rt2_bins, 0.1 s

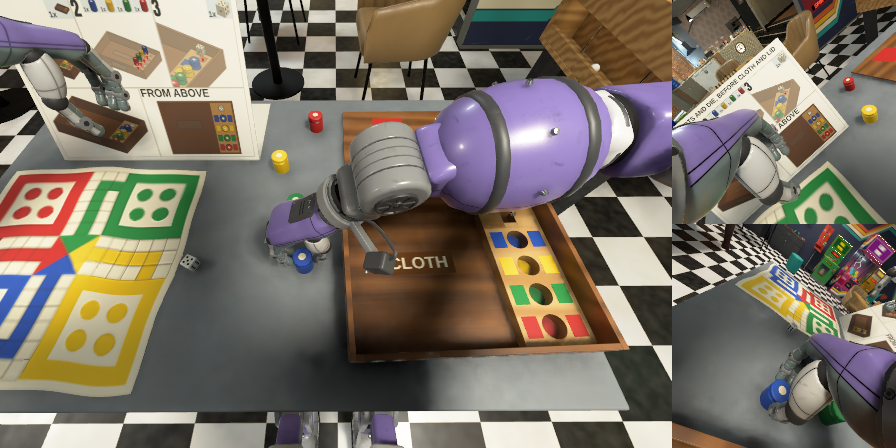R 341 55 38, 0 0 -100, 9 100 0, 29, tips 15 24 125, 24 67 126, 6 67 125, -10 40 66. L 498 328 182, 0 0 -100, -98 17 0, 39, tips 15 -20 124, 21 -74 125, 4 -74 125, -12 -75 122. Base. Head 0 60. Camera 176 0 428, 50 0 -87, 0 -100 0

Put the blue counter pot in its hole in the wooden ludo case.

0 128 128 128 128 128 128 223 128 124 127 128 131 128 128 127 128 128 128 128 128 128 128 128 128 128 149 128 128 128 128 128 128 128 128 128 128 128 128 128 128 128 128 128
